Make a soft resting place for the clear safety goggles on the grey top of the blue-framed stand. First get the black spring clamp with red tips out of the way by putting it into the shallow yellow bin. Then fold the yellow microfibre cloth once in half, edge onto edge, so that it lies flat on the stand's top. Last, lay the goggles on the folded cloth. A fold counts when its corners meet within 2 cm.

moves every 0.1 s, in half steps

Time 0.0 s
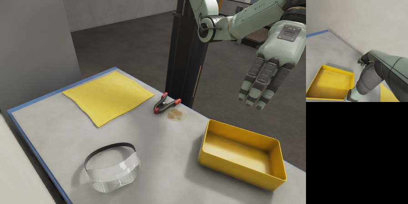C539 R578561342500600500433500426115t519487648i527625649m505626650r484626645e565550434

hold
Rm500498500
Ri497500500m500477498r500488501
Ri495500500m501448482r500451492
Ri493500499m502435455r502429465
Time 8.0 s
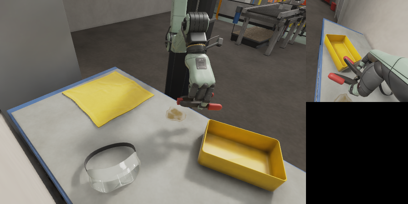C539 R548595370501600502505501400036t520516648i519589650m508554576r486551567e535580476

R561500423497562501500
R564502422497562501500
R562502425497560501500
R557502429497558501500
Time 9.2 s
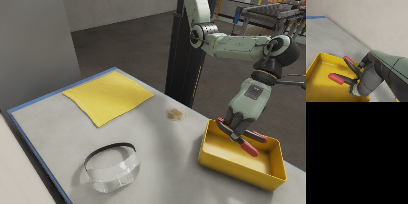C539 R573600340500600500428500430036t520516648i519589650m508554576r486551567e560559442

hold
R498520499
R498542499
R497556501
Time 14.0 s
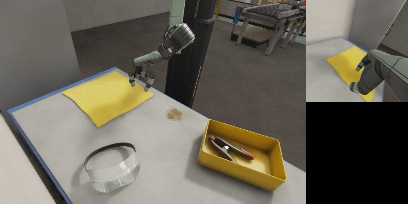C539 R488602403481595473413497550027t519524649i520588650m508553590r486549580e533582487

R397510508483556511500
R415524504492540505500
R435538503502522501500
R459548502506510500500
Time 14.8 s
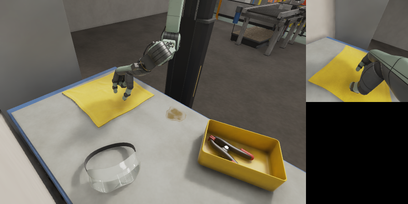C539 R469614404473594478429496570027t519524649i520588650m508553590r486549580e528581480

R500500500
R500504500
R499518502
R499534502500502500500
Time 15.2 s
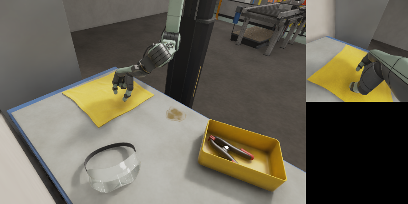C539 R469615404473594478429496570027t519524649i520588650m508553590r486549580e529581480

R500540504
R500540504
R499530502
R500520500
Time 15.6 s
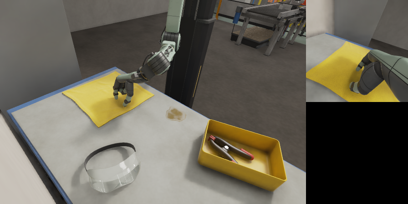C539 R469624405473594478429496571027t519524649i520588650m508553590r486549580e529581481

R502516501501500498500
R502512501
R499510502
hold
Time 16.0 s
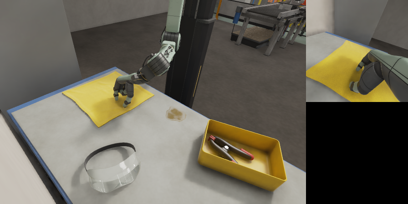C539 R469625405474594478429497571027t521525648i520588650m508553590r486549580e529581482

hold
R497510503i499498500
R493510506t499504500i500495500
R490508509503502503500t499508500i500495500
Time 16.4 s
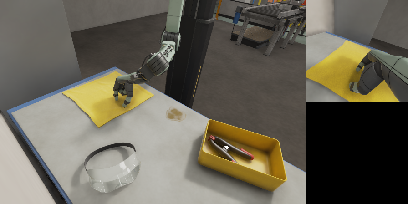C539 R468625405474594478429497571025t521525649i520585650m508553590r486549580e529581482

R490510509505502504500t499511500i501494500
R490510509t498511500i501492500
R492510510505502504500t498510500
R492508510507502505500t497510500i500492500
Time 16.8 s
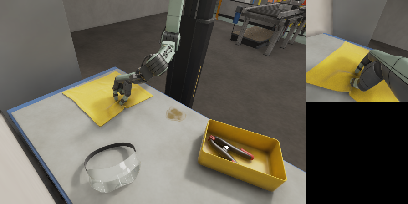C539 R467625407471594480430494571008t523537649i521577650m508553590r486549580e529581482

R493508508507502505500t497502500i500495500
R493508506t497502500i500495500
Rt498503500i501495500
Rt498503500i501495500
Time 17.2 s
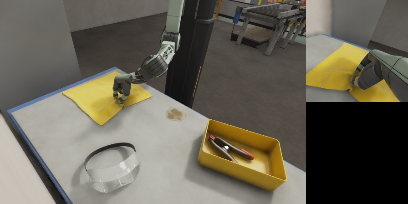C539 R466625408469593481431492572000t522543648i521571650m508553590r486549580e529581482

Rt498503500i501495500
Rt497503500i500494500
Ri500494500
Rt497502500i501493499
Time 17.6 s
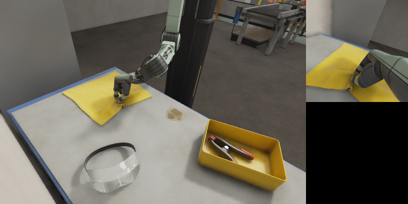C539 R466625408469593481431491572000t522544649i521568652m508553590r486549580e529581482

Rt498506498i502490497
R499510502t499520493i504477491m500500497r500500497
Rt501533486i506466484m500499496
Rt502536483i507463481r500500496
Rm500500496r500500497
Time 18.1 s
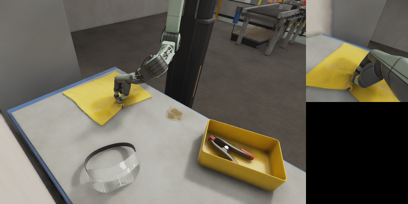C539 R466625408469593481431491572000t522545649i522564651m508552586r486549577e529581482

Rt502535484m500500496r500500497
Rm500500496r500500497
Rm500500496r500501497
Rt502535484m500500496r500501497
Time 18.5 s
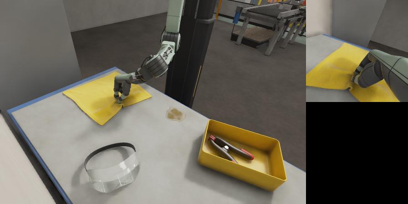C539 R466625408469593481431491572000t522545649i523565651m508552582r486549573e529581482

Rm500500496r500501497
R496504505m500500497r500501497
R489492511500498496500m500501497r500501497
R482476519497496492500
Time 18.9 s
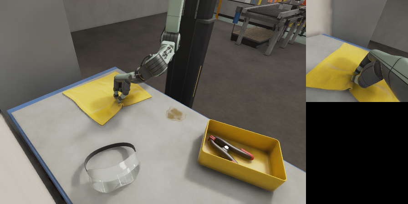C539 R465625409471594481430493571000t522545649i523564651m508553577r486551569e529581483

R476458525491494490500m500502498r500501498
R472450530488492487500
R468450533486492486500
R463454535484492485500
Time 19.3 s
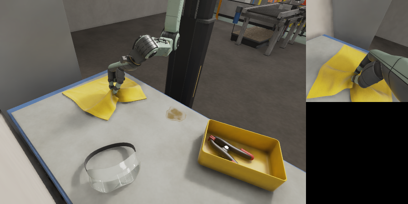C539 R460616414480594473427504568000t522545649i523564651m508554575r486552567e528582489

R457466539485492484500
R453478544485492484500
R450494547484492485500
R452510548484492485500
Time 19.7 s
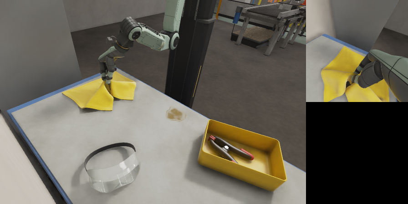C539 R450609423496591459424524561000t522544649i523564651m508554575r486552567e527583494

R455526545484492485500
R461538536484492485500
R470546527486494486500
R482546519490496488500
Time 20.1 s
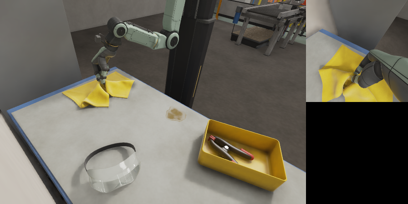C539 R441617431510585449424540552000t522544649i523564651m508554575r486552567e527583498

R489540513493496491500
R493528506493496495500t502536483
hold
hold
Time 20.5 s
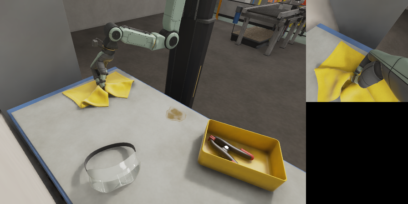C539 R440623433515582445425546548000t522544649i523564651m508554575r486552567e527583499

R502500501
hold
Rt501534485i506466483m500499501r500500501
Rt500521491i503481491m500498505r500498504
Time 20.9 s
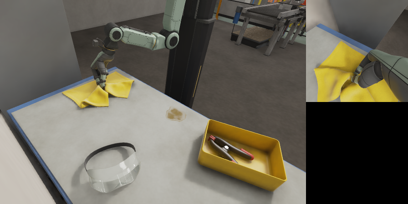C539 R440623433515582445425546548000t522544649i523564651m508554575r486552567e527583499

Rt498501498i500502498m500498510r500497509
Rt498492500i499513500m500499512r500500508
Rt497490500i498513499m500500510r500499507
Rt497490501i498513500r500499505
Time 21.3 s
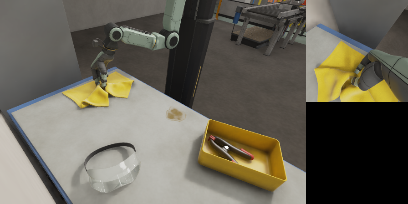C539 R440623433515582445425546548008t520537648i521575650m508552589r486549577e527583499

Rt499496500i499505500m500500502
Ri500500501
R497494501t501497500i500502501
R493476506t500494500i499507500
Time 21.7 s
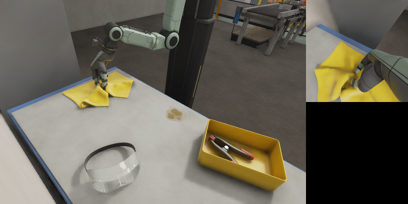C539 R440622433515582445425546548013t519534648i521579650m508552590r486548580e527583499

R489460511t500492500i499508499
R487456512
R492462499504498500500t500499500i500499500
R503478469517496506500t500498500i499501500
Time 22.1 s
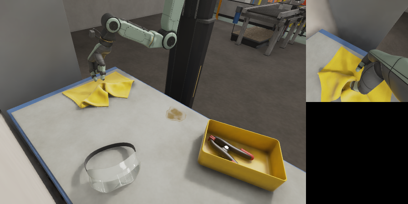C539 R438613434515584448424544549022t519528648i520585650m508552590r486548580e523583497

R514492441530492511500t500495500i499505500
R519498426537490514500
R522498420540490517500i500504500
R522500419542488518500
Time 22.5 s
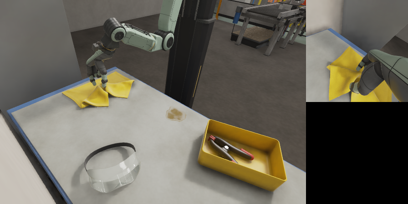C539 R442613419506597475417519552029t519523648i519590650m508552590r486548580e518581486

R524500413542488518500
R524500419538488519500
R520502435530490516500
R513502460520494510500
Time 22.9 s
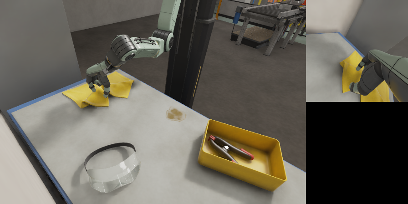C539 R446613404494600502412494547030t519522648i520590650m508552590r486548580e516576469

R504500484
hold
R499500502500500500500
hold
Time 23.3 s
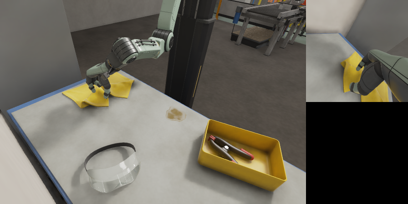C539 R446613403493600504412492547030t519522648i520590650m508552590r486548580e516575466

hold
R501518498498496499500
R501534498498492499500
R500540500498490499500
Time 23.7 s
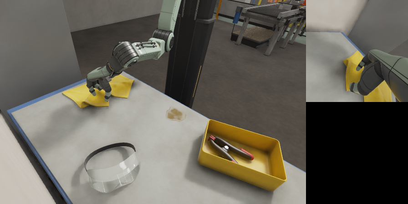C539 R446618403493600503410493543030t519522648i520590650m508552590r486548580e517575468

R500538500500492500500
R500530500500494500500
R501520498
R500516500
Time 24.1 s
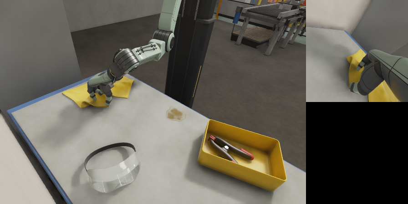C539 R446624402493600503409493540030t519522648i520590650m508552590r486548580e518576470

R500512500
R502508501
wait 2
Rt501499501
Rt501502500
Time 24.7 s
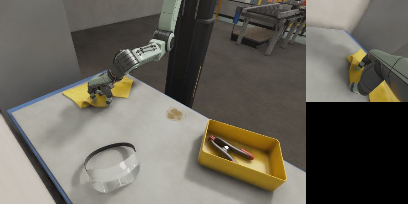C539 R446625402493600502409493540030t519523648i519591650m508552590r486548580e518576470

R499508502499500497500t501505500i500496500
R499508502498500495500i500494500
R499508502500500496500t500504500i501491500
R499510502500500496500t500504500i501488500
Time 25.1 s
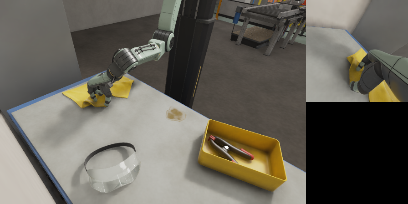C539 R446625402495600501408495540024t520527648i519588650m508552590r486548580e517576470

Rt500507500i502488500
R502510501500500500500t500510500i500501500
R503510499502500501500t500510500
R503510499502500501500t500503500
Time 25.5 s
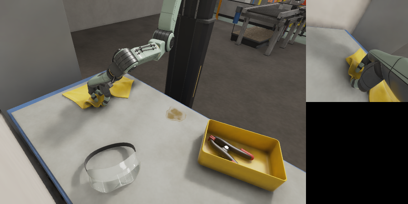C539 R446625402495600501408495540012t520536648i520583650m508552590r486548580e517576470

R502510501502500501500t500502500
Rt500503500
R499508502t500502500
Rt500503500
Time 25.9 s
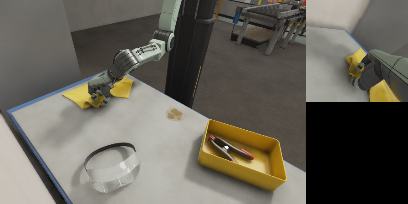C539 R446625402494600502409494540009t520540648i520584650m508552590r486548580e517576470

Rt500503500
hold
Rt500502500
Rt500502500
Rt500502500
Rt500502500
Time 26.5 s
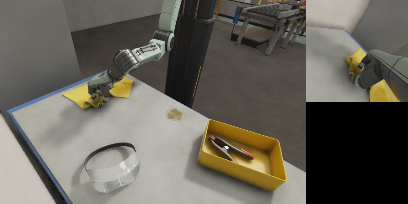C539 R446625402494600502409493540005t520544648i520584650m508552590r486548580e517576470

Rt500502500
Rt500502500
Rt500502500
Rt500502500
Rt500502500
R499506502t500502500
R496494505500498494500t500502500
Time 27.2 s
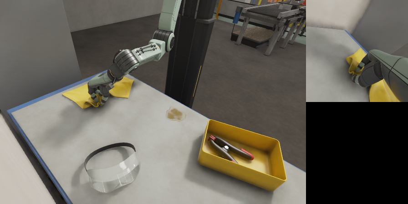C539 R446625402494600502408494540002t520548648i520584650m508552590r486548580e517576470

R491478507498498489500t500502500
R481460510497496486500t500502500
R474448512496494483500t500502500
R466446515496494483500t500502500
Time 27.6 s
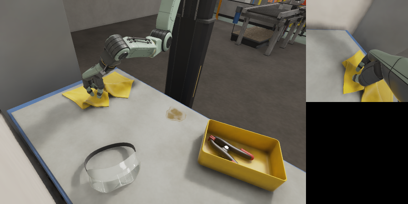C539 R443617404504600500407504537000t520550648i520586650m508552590r486548580e514576470

R459448517495494485500t499502500
R453456516495494485500t499502500
R448464519496494483500t500498500i500499500
R442472523496494483500t501511496i502486497m500500498r500500498
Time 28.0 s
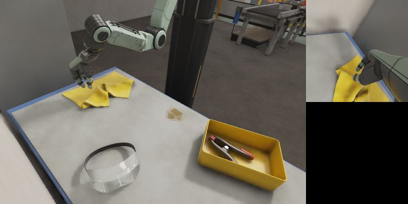C539 R432607408518598496407518531000t520551648i520586650m508552590r486548580e505573468

R440480524495494485500t500499500i500499500m500501500r501500500
R440490524495492485500i500498501r500500501
R439502526497492486500i499501501m500500501r500500501
R437514525495494485500i500496500
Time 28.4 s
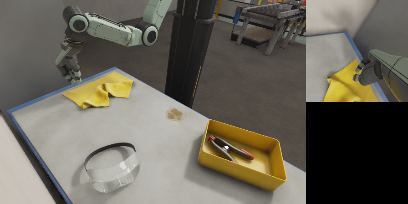C539 R419605414530595495408530525000t519551648i520581650m508553590r487548580e494568467

R442524523495494485500i501494500
R449534521495494485500
R455544517496494483500i500495500
R465550513495494485500i500494500
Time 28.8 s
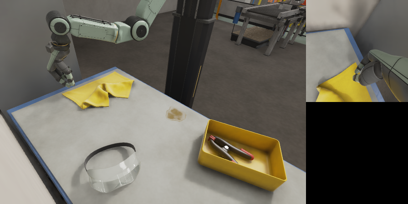C539 R408614418543590493412543519000t519551648i521575650m508552590r487548580e483562468

R476552508494494487500i500494500
R485546505495496490500i501495500
R492534503496496494500i501494500
R497518501i501494500
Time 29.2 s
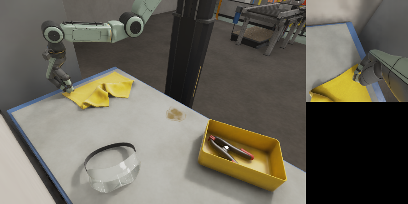C539 R406622419550586492415551515000t519551648i522569650m508552590r487548580e477558469

R500506500500500500500i500494500
Rt500502499i500494499
Rt502516494i503483493m500500498r500500498
R500494500t504529487i506472486m500499496r500500496
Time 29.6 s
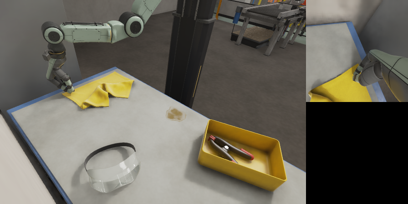C539 R406623419550586492415551515000t519550648i522564650m508552589r487548579e477558469

R500470500t505535483i507467482
R503446499t505534484i507468483m500500497r500500497
R515438499499494502500t504519491i504481490m500501500r500500499
R530444501500484504500t502492499i500507499m500501502r500500502
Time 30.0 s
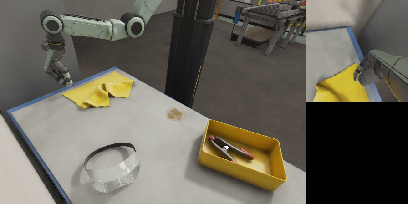C539 R408611419549587493414549512000t519552648i522564650m508552586r487548575e478559469

R539464500503466508500t501477502i497525501m500500504r500500504
R541484498504448512500t501471502i498524501r500500504
R548496497503440514500i498520501
R556500498503438514500
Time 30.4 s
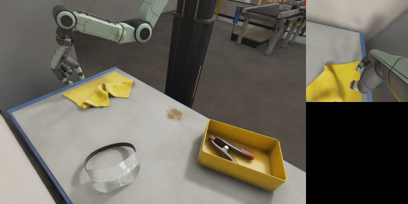C539 R417608420538592513411540478027t520524649i520588650m508552589r487548580e487566471

R562502500503438514500i499503500
R564502501503440516500
R564502501503440516500
R561502502503440514500
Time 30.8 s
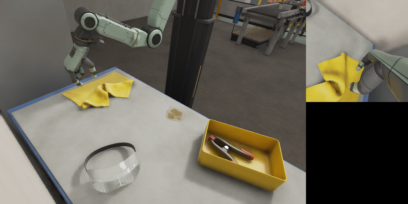C539 R430608420515595528426530440030t520522649i519590650m508552589r487548580e501574477

R563504503501440513500
R562504504499440513500
R562502506496440511500
R561502508488440508500
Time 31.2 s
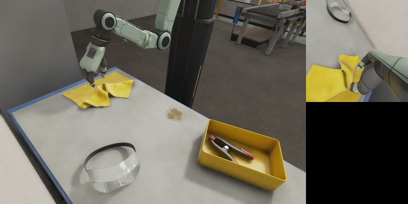C539 R443608421492596527459522412030t520522649i519590650m508552589r487548580e513580485

R561502508486440508500
R558502509486442508500
R557504509486440508500
R555504508486440508500
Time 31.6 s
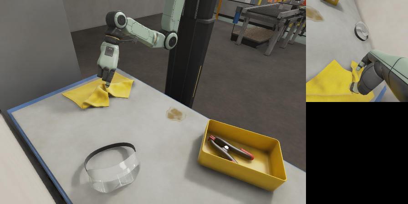C539 R455609423475596509502510401030t520522649i519590650m508552589r487548580e524583496

R548504508485440505500
R541506509487442506500
R533506508487446506500
R529508507490452505500
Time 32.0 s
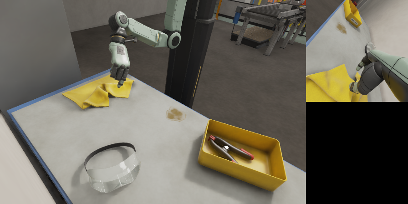C539 R464609423470595487544502410030t520522649i519590650m508552589r487548580e530583501

R530518505495472502500
R533526504
R523518502
R508504501500500500500
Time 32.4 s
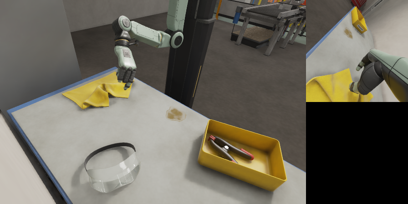C539 R470613424470594484551501414030t520522649i519590650m508552589r487548580e534584503

hold
hold
R504520501499502497500
R509538504496504499500
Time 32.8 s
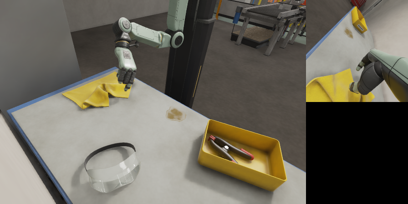C539 R470615424471594484550501414030t520522649i519590650m508552589r487548580e535583504

R509542504
R506538502
R502530501
R500522500
